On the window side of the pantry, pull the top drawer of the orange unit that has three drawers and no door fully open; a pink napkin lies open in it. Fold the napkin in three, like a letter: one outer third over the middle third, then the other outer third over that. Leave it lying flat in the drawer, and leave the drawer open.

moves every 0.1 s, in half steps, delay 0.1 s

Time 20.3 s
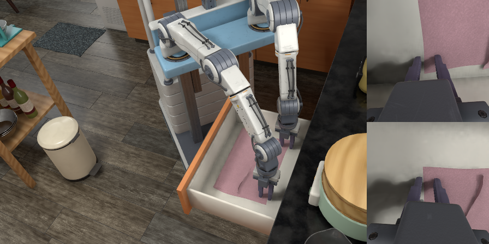C547 R525793422496600492411500546017e499686478 L553793475504600508411500546016e550664502

R488508507 L490506506
R490508506500500500495 L492506506500500500495
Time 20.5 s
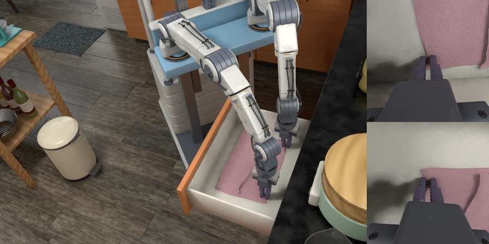C547 R524793422496600492411500546008e499685478 L553793476504600507411500546007e549664502

R488508507 L490506506
R490508506 L492506506
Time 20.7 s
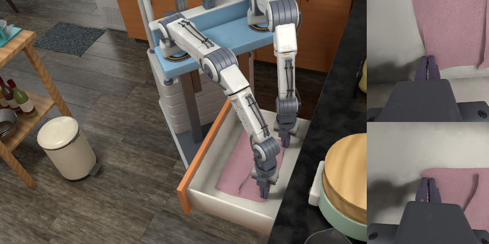C547 R524793422496600492411500546002e498684478 L552793476504600507411500546002e549663502

R488508507 L492506506
R488504507 L492502506
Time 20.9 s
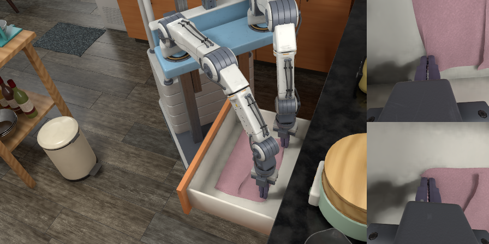C547 R523793423496600491411501546002e498684478 L551793476504600507411500546002e548663502

R484490509 L486488509
R478474511 L481472513
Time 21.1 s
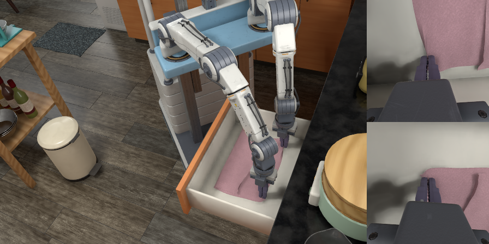C547 R522793423496600492411501546002e498683478 L551793476504600507411500546002e548663502

R475454513 L475454513
R475446513 L475446515
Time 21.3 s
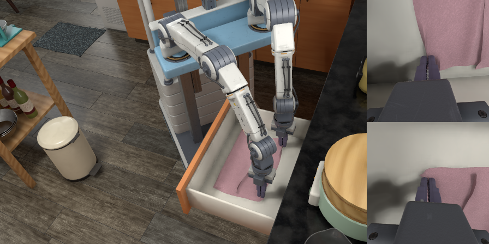C547 R521792424496600492411500546002e497681478 L549792477504600507411500546002e547662503

R480458509 L480460511
hold
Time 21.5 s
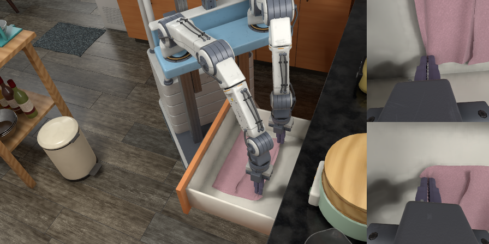C547 R519788425496600492411501546002e496675479 L547788478504600507411500546002e546658505

hold
hold
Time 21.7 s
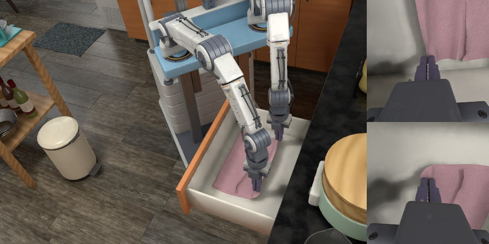C547 R517785425496600492411500546002e495672479 L546785479504600507411500546002e545655506

hold
R482480509502500500500 L480480509
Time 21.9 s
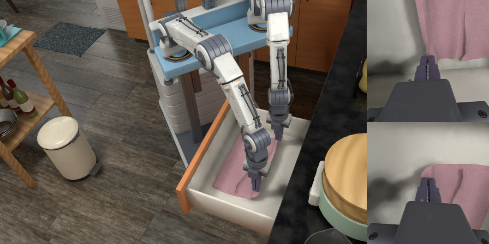C547 R517785425496600492411500546002e495672479 L546785479504600507411500546002e545655506

R465462520506500498500 L461460518
R447450528508500496500 L441448529
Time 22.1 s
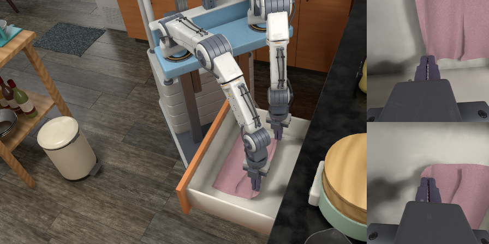C547 R516784426496600492411500546002e495672479 L545784480504600507411500546002e544655506

R437454533508500496500 L433452533500500498500
R434476535506500492500 L430476537500500494500
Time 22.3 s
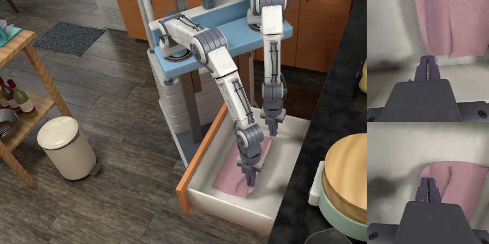C547 R512780428498600494411500546002e492666480 L540779482504600507411500546002e541651509

R432498535501500488500 L426498537498500490500
R432524535499500486500 L428524537495500488500
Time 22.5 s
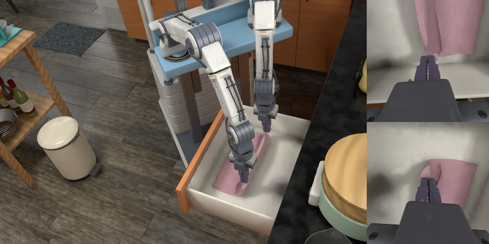C547 R506777431500600496411502545002e489661480 L534777485506600507411502546002e537648511

R435540533497500484500 L431540533493500486500
R437550531497500484500 L435550533491500486500
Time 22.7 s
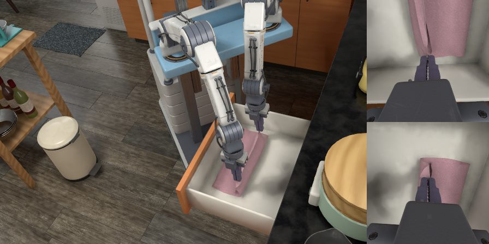C547 R501779434504600496411506545002e484658480 L528779488509599506411506546002e531648512

R441552529495500486500 L439552531491500488500
R447546524498500490500 L447546526494500492500
